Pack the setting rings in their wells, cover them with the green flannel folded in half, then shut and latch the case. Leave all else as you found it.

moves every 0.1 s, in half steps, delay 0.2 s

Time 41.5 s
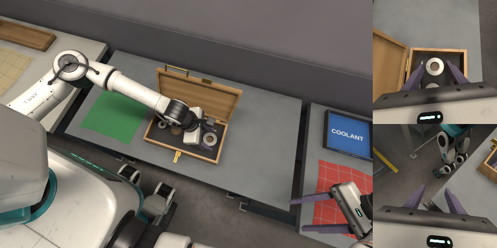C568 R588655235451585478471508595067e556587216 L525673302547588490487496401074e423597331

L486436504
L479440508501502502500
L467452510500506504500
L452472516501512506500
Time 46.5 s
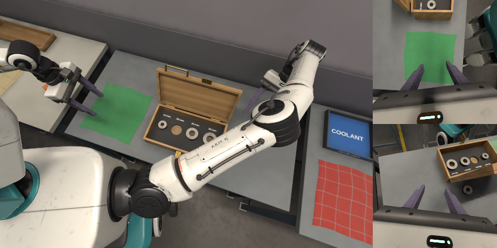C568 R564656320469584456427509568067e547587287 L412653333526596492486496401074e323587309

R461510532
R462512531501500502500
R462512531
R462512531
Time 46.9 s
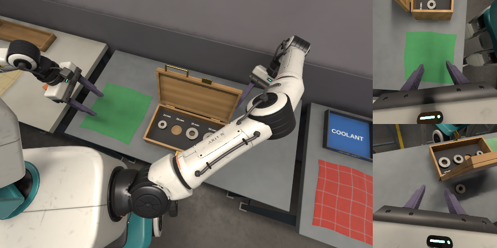C568 R556658327469584456427509568064e545586291 L412653333526596492486496401074e323587309

R460512530
R459512528
R459512526
R456512521500500500500
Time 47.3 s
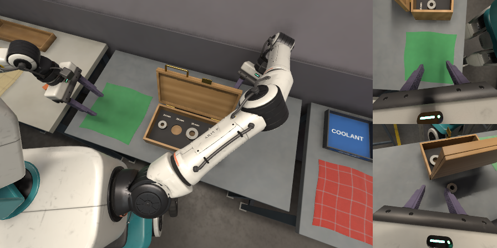C568 R547661333469584456427508568064e542586295 L412653333526596492486496401074e323587309

R453512518
R450516517
R452518516
R462514510
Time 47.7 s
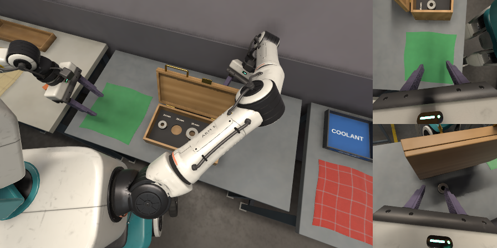C568 R538664338469585457428508568064e540585298 L412653333526596492486496401074e323587309

R475508505
R489504502
hold
R500500500
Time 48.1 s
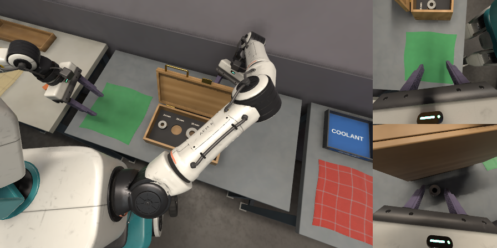C568 R529667341469585457427508568064e538585300 L412653333526596492486496401074e323587309

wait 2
R499504498
R499510498
R498516497497500502500
R498518497
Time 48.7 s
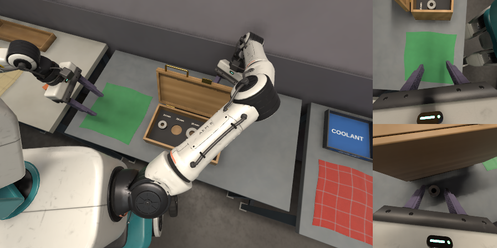C568 R529668341469584456427508568064e538585300 L412653333526596492486496401074e323587309

R498520497499498503500
R497520495499498503500
R497520495498500501500
R496518498498500501500
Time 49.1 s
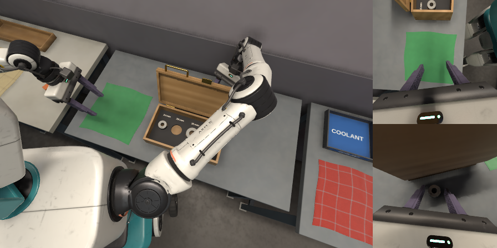C568 R528672340468583455426508567064e537587301 L412653333526596492486496401074e323587309

R497514499499500503500
R499510498
hold
R502502499
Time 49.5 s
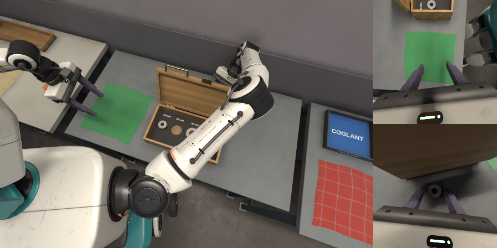C568 R528675339466582454426507567064e537589303 L412653333526596492486496401074e323587309

hold
hold
R500500500500500500469
hold
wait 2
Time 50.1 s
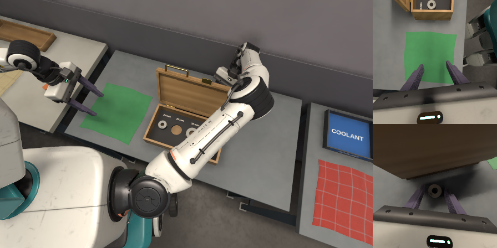C568 R528676339466582454426507567064e537590303 L412653333526596492486496401074e323587309

hold
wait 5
R502484503 L500500500500500500468
R507468508
R519460505500502500500
